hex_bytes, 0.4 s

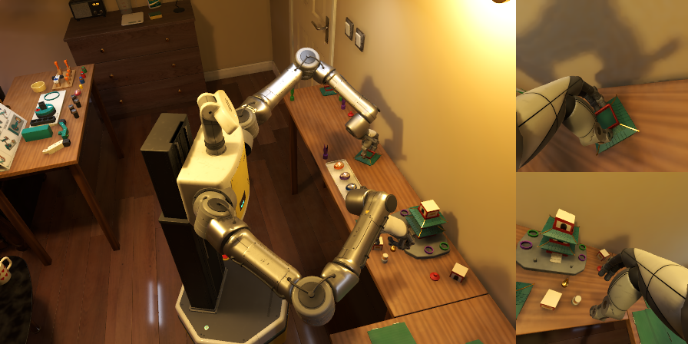R 349 1082 796, 2 100 6, 97 0 -25, 63, tips 12 11 134, 25 91 136, 7 90 136, -11 44 71. L 405 1186 1368, 0 100 0, -65 0 -76, 44, tips 13 -19 134, 26 -80 135, 7 -80 135, -11 -44 71. Base. Camera 1995, -5 68 73, 100 8 0

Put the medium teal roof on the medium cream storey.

80080080080080080063380080080080080080080080080080080080082881B7178207F081CBBE80F77C7E87FA84F7FC7FE84D7F78007FF7D0800800800
